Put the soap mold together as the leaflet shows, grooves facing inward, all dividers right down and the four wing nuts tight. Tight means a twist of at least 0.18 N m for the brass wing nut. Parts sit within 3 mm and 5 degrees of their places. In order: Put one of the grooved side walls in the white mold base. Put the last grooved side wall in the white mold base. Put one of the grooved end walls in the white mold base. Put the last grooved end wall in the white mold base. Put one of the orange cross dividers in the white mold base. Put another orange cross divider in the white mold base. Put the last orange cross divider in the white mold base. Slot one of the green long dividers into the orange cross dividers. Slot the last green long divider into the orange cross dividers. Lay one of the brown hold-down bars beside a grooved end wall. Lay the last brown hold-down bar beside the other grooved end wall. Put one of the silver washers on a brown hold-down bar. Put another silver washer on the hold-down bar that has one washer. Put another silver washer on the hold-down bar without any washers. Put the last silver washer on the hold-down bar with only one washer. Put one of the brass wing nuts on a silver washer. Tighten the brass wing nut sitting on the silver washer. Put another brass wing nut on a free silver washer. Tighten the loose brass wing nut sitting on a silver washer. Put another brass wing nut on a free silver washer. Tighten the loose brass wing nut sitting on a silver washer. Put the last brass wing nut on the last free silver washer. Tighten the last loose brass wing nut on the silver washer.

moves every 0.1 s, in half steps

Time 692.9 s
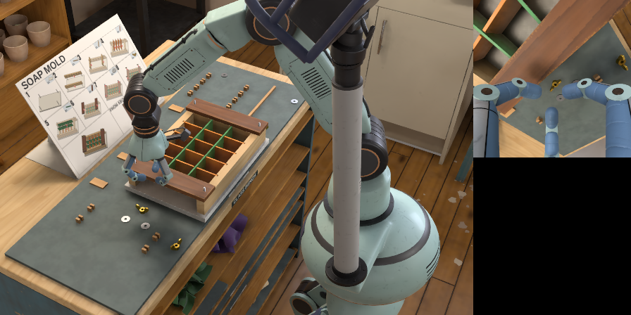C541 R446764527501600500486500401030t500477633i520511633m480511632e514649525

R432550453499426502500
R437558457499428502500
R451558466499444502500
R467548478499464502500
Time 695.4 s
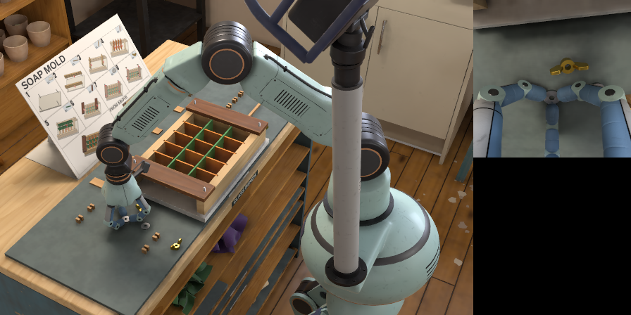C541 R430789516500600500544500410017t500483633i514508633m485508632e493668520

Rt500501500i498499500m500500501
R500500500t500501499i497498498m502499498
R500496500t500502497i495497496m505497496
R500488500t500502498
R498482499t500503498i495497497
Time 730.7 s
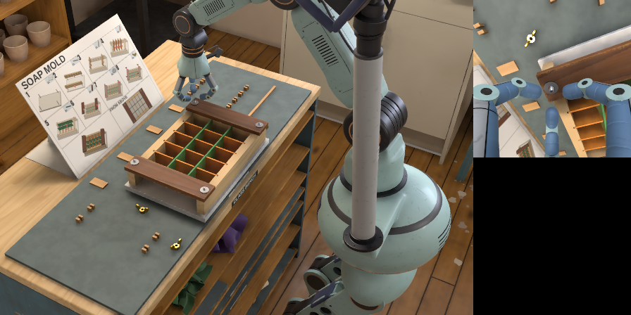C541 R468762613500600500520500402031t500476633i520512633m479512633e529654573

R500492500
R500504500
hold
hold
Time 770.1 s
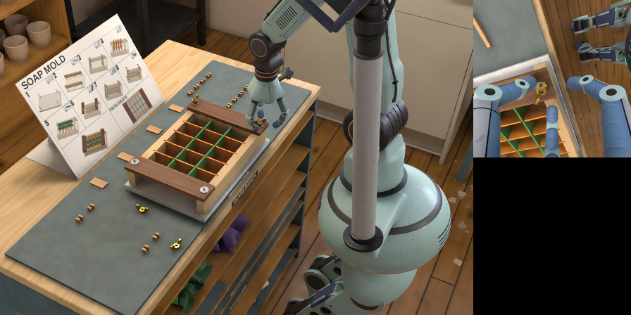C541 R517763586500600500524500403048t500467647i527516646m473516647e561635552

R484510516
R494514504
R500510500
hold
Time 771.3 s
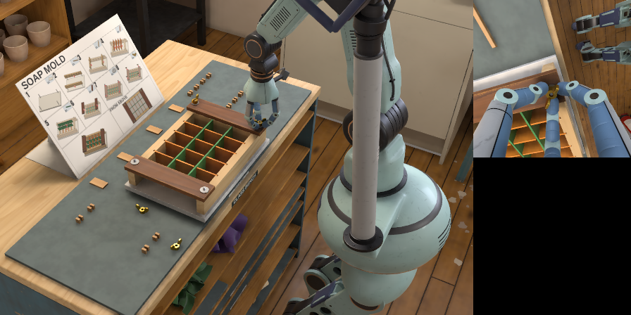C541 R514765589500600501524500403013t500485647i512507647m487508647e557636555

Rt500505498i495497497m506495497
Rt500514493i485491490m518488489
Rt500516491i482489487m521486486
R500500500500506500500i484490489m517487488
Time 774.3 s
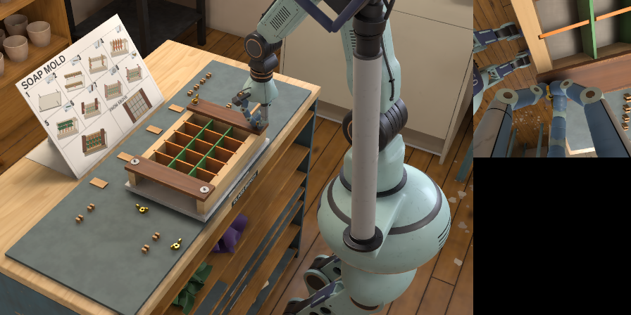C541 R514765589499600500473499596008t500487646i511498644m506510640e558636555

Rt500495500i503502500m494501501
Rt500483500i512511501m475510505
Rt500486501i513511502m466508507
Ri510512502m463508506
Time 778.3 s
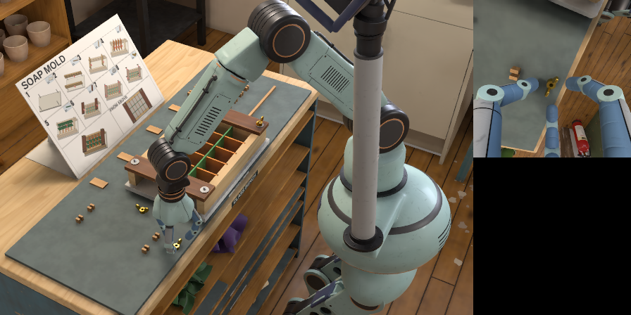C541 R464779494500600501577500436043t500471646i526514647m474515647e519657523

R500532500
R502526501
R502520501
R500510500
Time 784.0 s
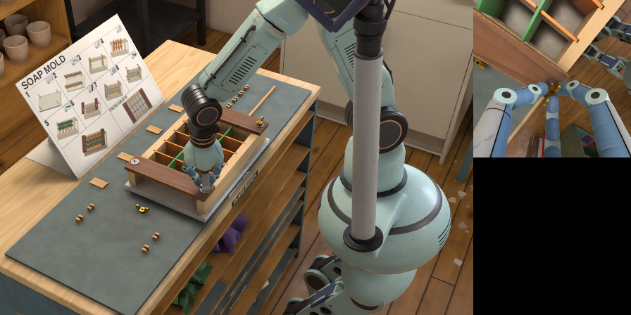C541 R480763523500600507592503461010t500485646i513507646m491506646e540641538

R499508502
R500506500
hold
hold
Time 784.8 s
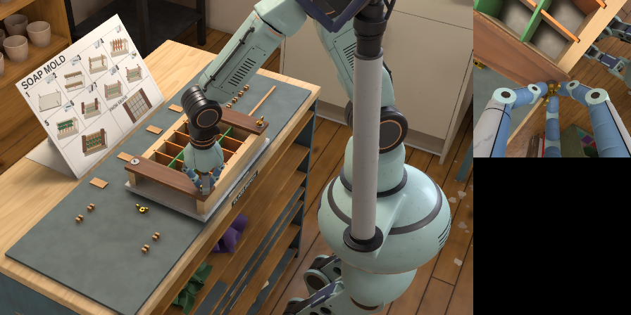C541 R480764523500600507592503461011t500484646i513507646m491506646e539641538

Rt500497500i503502500m497502500
Rt500495500i504502500m495503500
Rt500483500i515508500m482510500
Rt500487500i512507500m484509500
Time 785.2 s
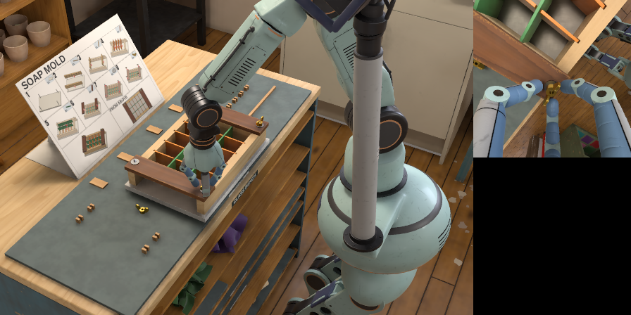C541 R480764523500600507592503461033t500473646i522512646m481512646e539641538

hold
hold
hold
hold
R506494500496500501500
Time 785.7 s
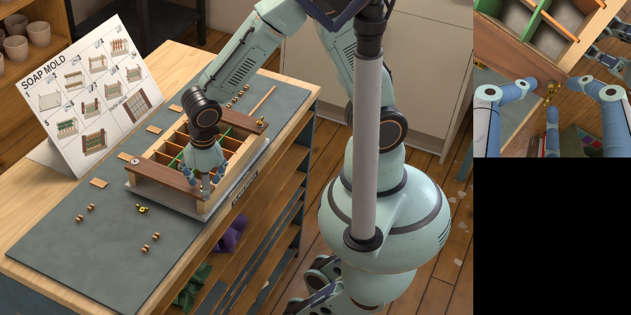C541 R480764523500600507592503461046t500469646i527515646m473516646e539641538

R513490500492500499500
R515492501492500499500
R515496501492500499500
R519498511
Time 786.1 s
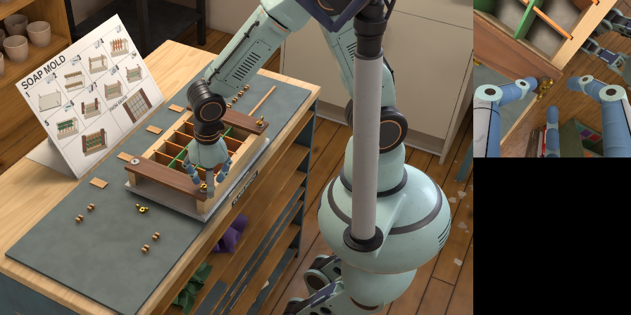C541 R483762523500600501592500461047t500469646i527515646m473516646e543640540

R525500519
R530500511
R533500497
R530500481
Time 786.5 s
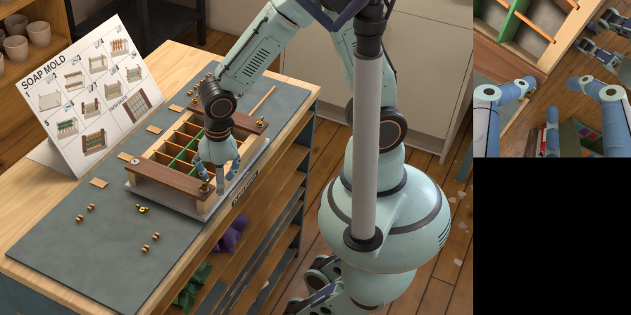C541 R489762525500600501592500461048t500466647i527515646m473516646e547638541

R521500471i500501501
R506500466t500503500
R489500464t500504499
R476500472
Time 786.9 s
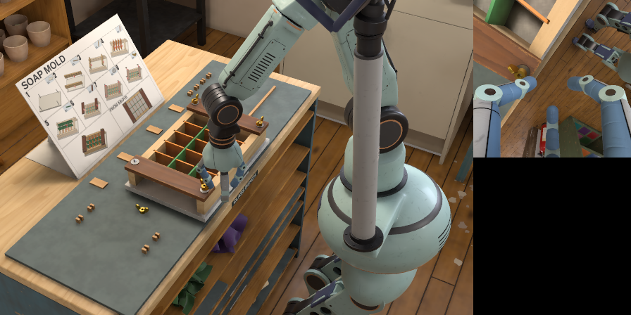C541 R491762518500600501592500461047t500469646i527516647m473516646e547638539

R467500484t500501500
R464502500
R467502516t500497501
R477502528
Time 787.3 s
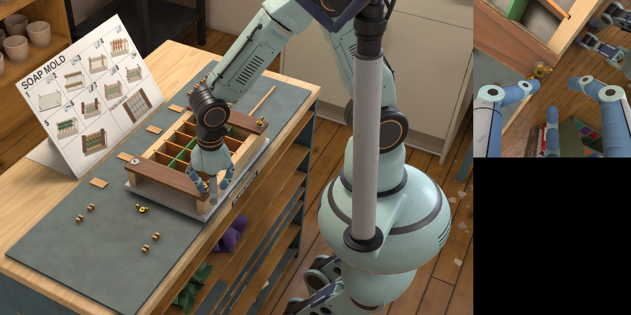C541 R484762517500600501592500461044t500473645i527516647m473516646e542640538

R492502535t500495502
R509500535t500495502
R522500529t500495501
R530500517
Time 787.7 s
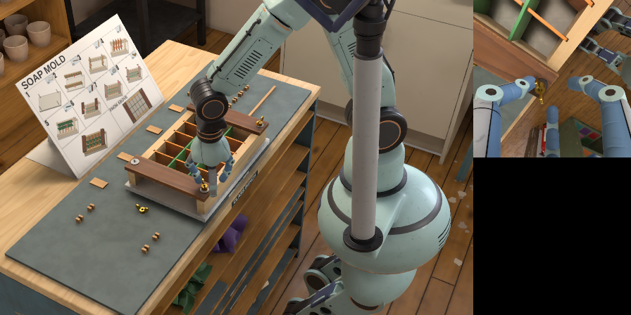C541 R485762524500600500592500461049t500466648i527516647m473516646e544639541

R535500502
R534500487t500502500
R526500475t500504499
R511500468t500506499
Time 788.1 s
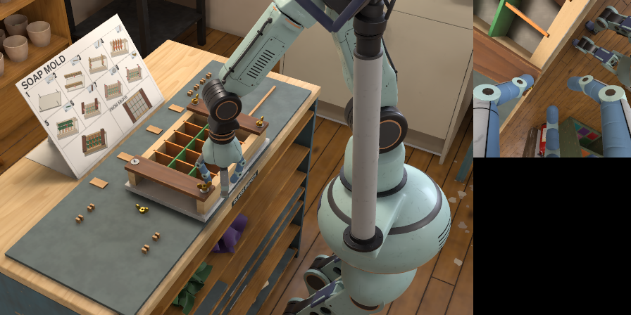C541 R491762523500600501592500461051t500463648i527516647m473516646e548637541

R496500465t500507498
R479500469
R469500479t500503499
R464502494
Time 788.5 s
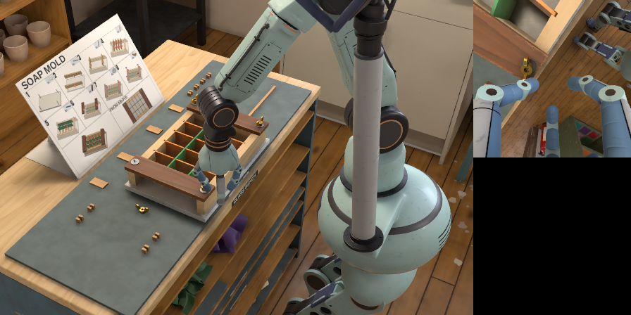C541 R488762516500600501592500461045t500472645i527516647m473516646e545639538

R464502511t500498501
R474502525
R486502533t500495502
R503500535t500494502
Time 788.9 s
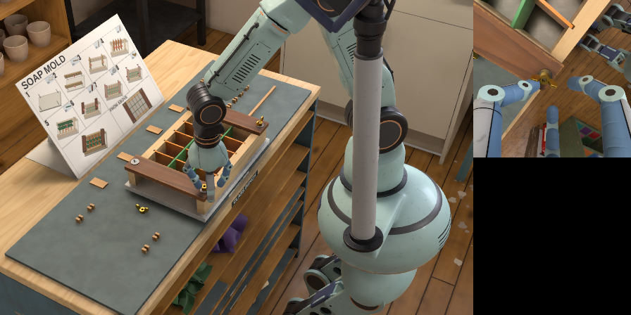C541 R483762520500600501592500461045t500472646i527516647m473516646e542640539

R517500531
R528500523t500496501
R535500508t500499500
R535500491500500500500t500501499
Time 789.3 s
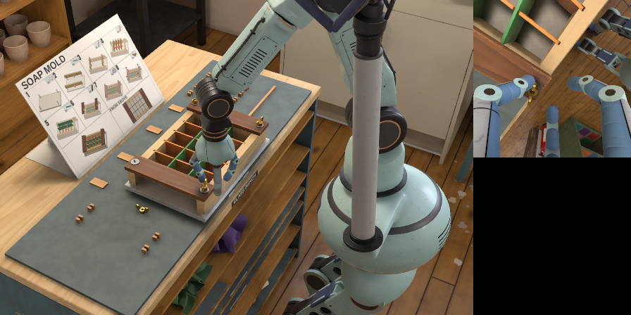C541 R488762525500600500592500461050t500464648i527516647m473516646e546638541

R529500478t500503499
R515500469t500504499
R502500465t500506499
R486500468t500506498
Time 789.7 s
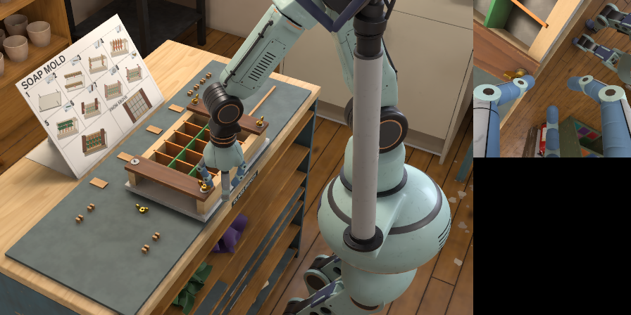C541 R491762520500600501592500461050t500465647i527516647m473516646e547638540

R471500473t500504499
R463502489
R465502504
R472500520t500497501
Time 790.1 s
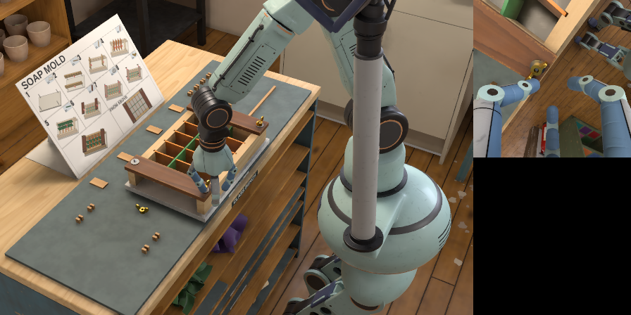C541 R485762517500600501592500461044t500473645i527516647m473516646e543640538

R481502531t500496501
R496502535t500495501
R511500534t500495501
R525500526t500496501
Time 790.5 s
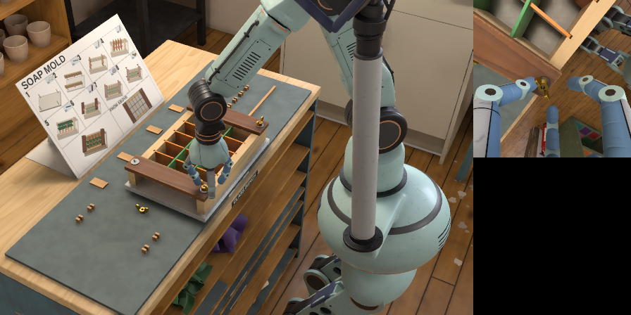C541 R483763522500600500592500461047t500469646i527516647m473516646e543639540

R533500514
R537500498
R532500482t500502500
R519500471t500504500
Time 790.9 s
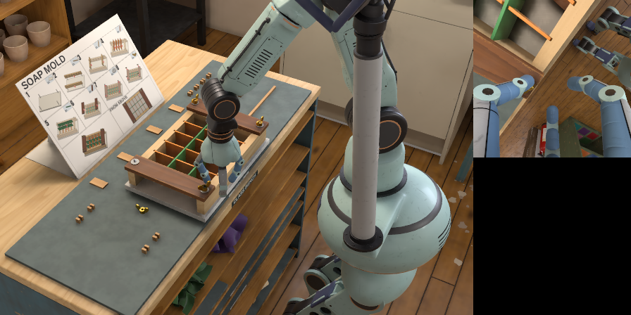C541 R490763523500600500592500461050t500464647i527516647m473516646e548638541

R506500464t500505499
R491500465t500506499
R476500471
R467502484t500502499
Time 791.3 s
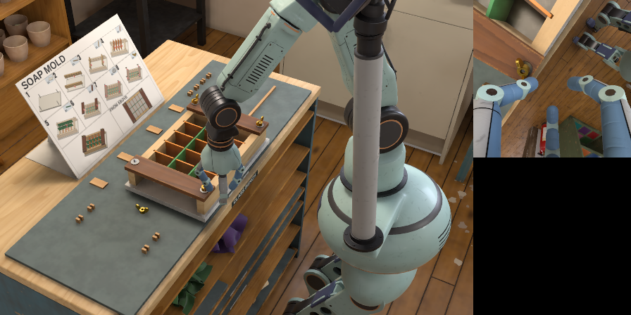C541 R489763517500600501592500461046t500471646i527516647m473516646e545638539

R462502499
R467502516t500498500
R477502528t500496501
R492500533t500494502
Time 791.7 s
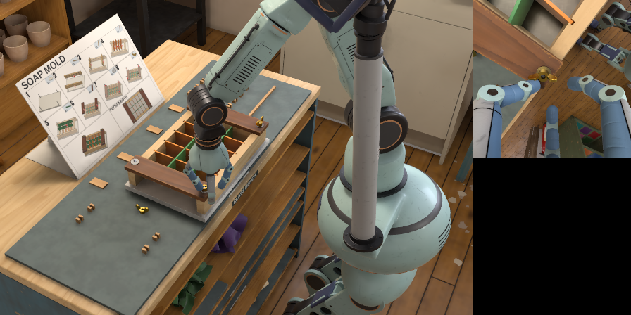C541 R483763519500600500592500461044t500473645i527516647m473516646e541640539

R507500534t500494502
R520500526t500495502
R528500516
R521500507
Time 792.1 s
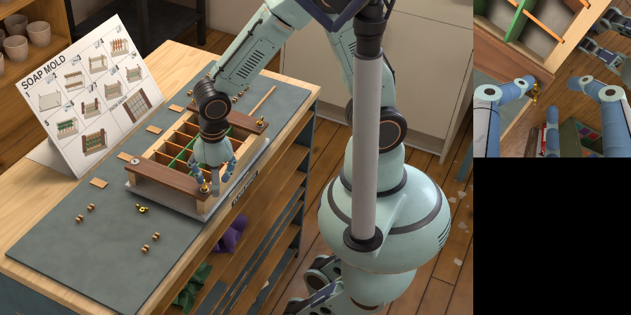C541 R486763525500600500592500461049t500465648i527516647m473516646e545639541

R506500502t500502499
R488500498
R474500495t500503499
R467502492t500502499
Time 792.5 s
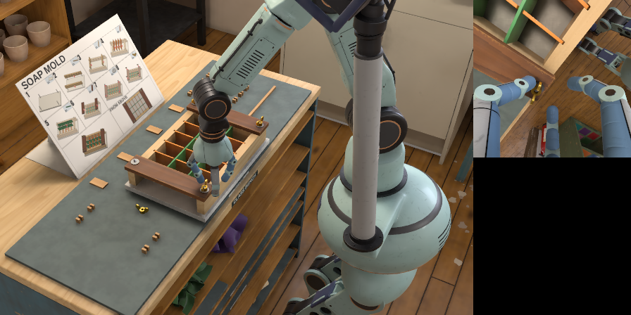C541 R484763524500600500592500461048t500467647i527516647m473516646e543639541

R466502494
R480510497t500501500
R494516498
R500512500
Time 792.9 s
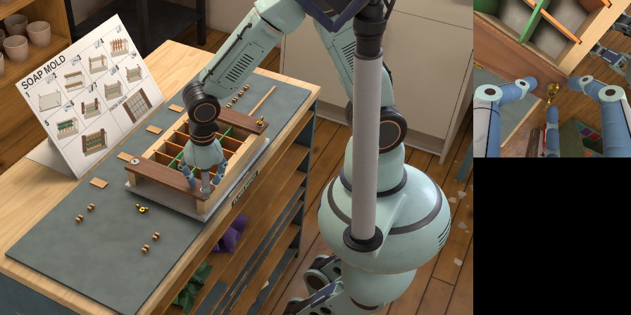C541 R480764524500600500592500461047t500468647i527516647m473516646e539641540

hold
hold
hold
Rt500512500i489493500m509494501
hold
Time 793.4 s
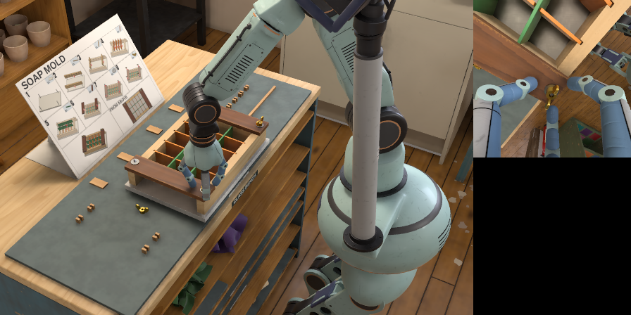C541 R480765524500600500592500461044t500471647i526516647m474515646e538642540

Rt500513500i499499499m510494500
Rt500513500m512493500
Rt500504498i489494496m506497497
Rt500501497i486492496m505497496
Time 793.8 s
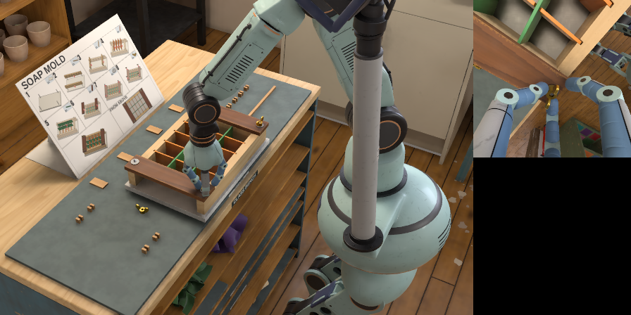C541 R480765524500600500592500461024t500486647i525515647m486509647e538642540

Rt500505497i484490496m507496496
Rt500506498i489493497m507495497
R500500500500522500500t500507498i492495497m507495497
R500500500500564500500t500507497m508494496
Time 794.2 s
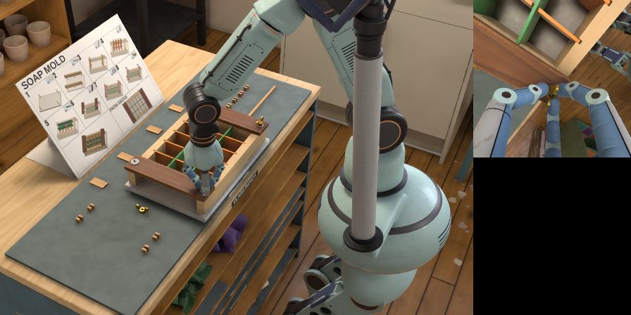C541 R480765524500600500590500455011t500486646i511506644m489509645e538642540

R500500500500592500500t500509496i492496496m509492495
R500500500499600502500i491496495m509491494
R500500500499600502500t500510495i490495494m510489493
R500500500500600500500t500511495i489495494m510488492
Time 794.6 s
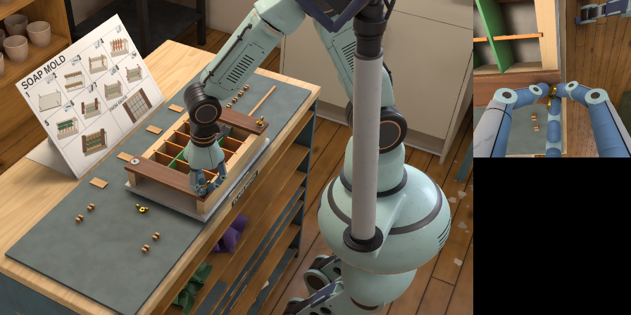C541 R480765523499600500538500407010t500487645i511506644m490509645e539641540

R500500500500602500500t500512494i488494493m511487491
R499500502500602500500t500512494i487494493m512486491
R499500502500600500500t500513493i486494492m512485490
R499500502500600500500t500514493i485494492m512483490
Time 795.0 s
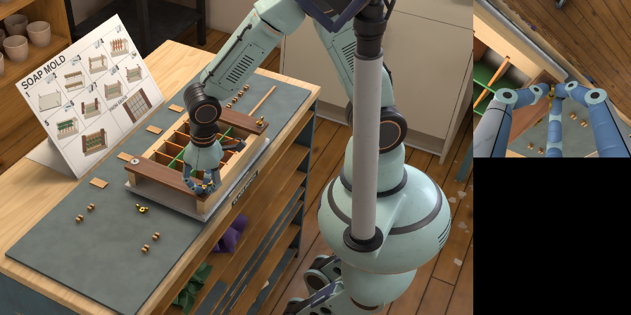C541 R480765523499600500463500407009t500487645i510505644m493511644e539641540

R499500502500602500500t500515492i484493490m511481489
R501500503500602500500i482493489m510478488
R501500503500602500500t500517491i481494489m509476488
R501500503498602499500t500517490i480494488m507476489
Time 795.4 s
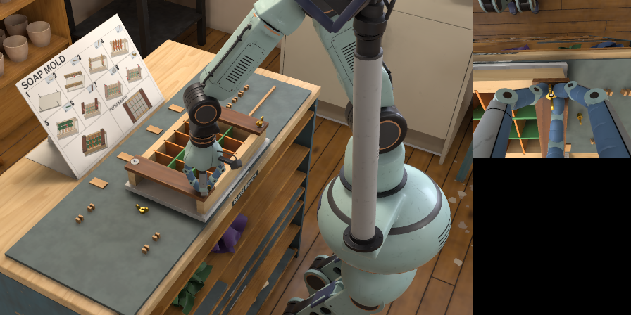C541 R480765523499600500409499458008t500487646i510504644m496512643e539642540

R501498503498602499500t500519489m508475488
R501498503500602500500t500520488i480494488m508474487
R502500505500602500500t501521487m508472486
R504498506499602502500
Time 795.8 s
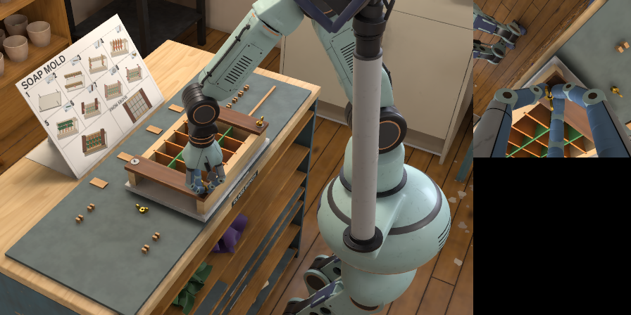C541 R479765523500600499405500532006t500487645i508503643m497512642e538642540

R507498505499580502500t501521487i480495487m508471485
R508498503500542500500t501522486i479495486m508470485
R506498502t501523485i477495485m505469486
Rt501524485m503468487
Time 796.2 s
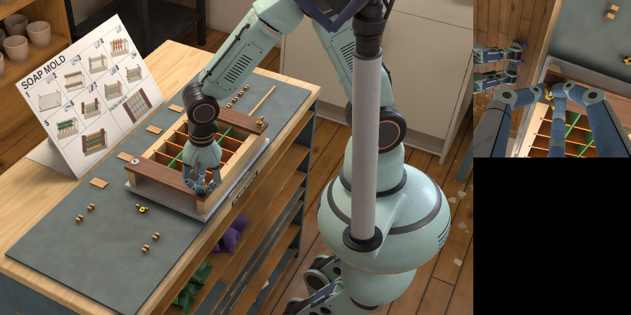C541 R479765523500600499422501563007t500486646i509502643m501511640e538642540

Rt501524485i476496485m503467487
Rt501513493i488497493m506485493
Rt500499500i500499500m501500500
Rt500498500i502501500m498501500
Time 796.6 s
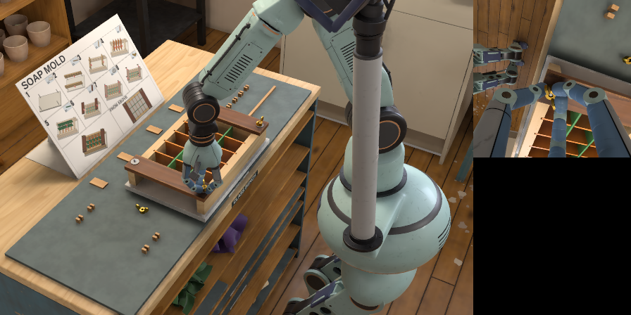C541 R479765523500600499423500563011t500485646i511502644m502514641e538642540

Rt500496500i502502500m495500500
Rt500489500i508507500m485502502
Rt500484501i514511502m476506505
Rt500490500i512510502m469502506
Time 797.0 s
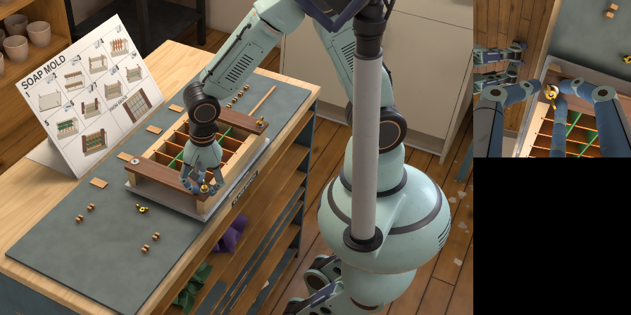C541 R479765523499600499423500564034t500472646i521510645m489521643e539641540

Rt500496500i507506502m471500505
Rm481496502
Rm499497501
R500492500m506497500
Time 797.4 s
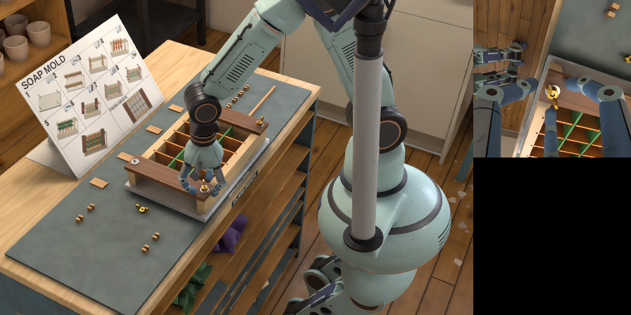C541 R480765524499600499423500564047t500470646i525514646m468516647e539641540

R500476500m508498500
R496454499500504500500
R485432499500512500500
R468430499500528500500
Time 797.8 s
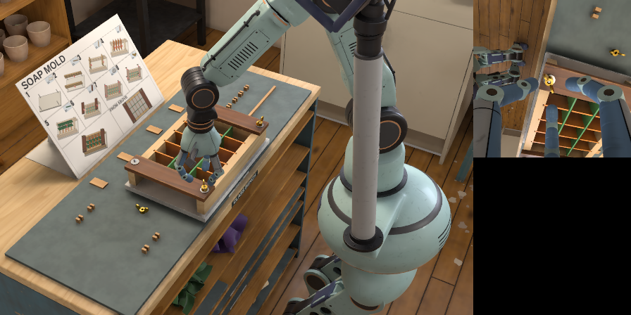C541 R478756523499600499426500567043t500470646i525514646m474514646e544639541

R445446500500550500500
R422476500500572500500
R401508499500590500500
R397536498500594500500
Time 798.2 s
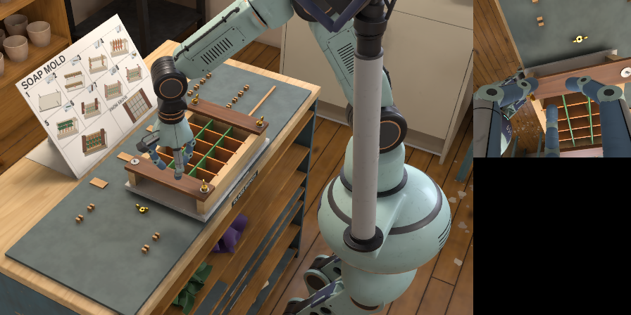C541 R459750523499600499477500597043t500470646i525514646m474514646e536643540

R403558498500590500500
R416576498502580501500
R430588499501566503500
R451588500501546504500
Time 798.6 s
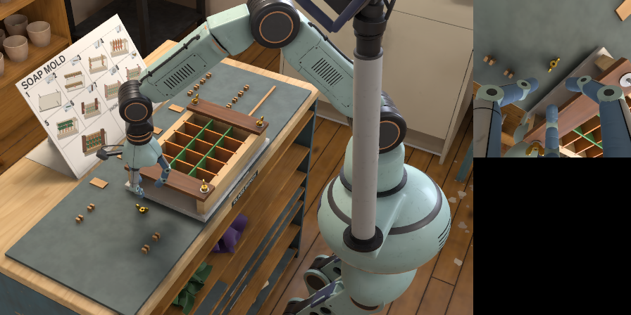C541 R442767523500600500532500595043t500470646i525514646m475514646e516657537

R473572499501524504500
R490550499499510502500
R498530499499504502500
R500514500
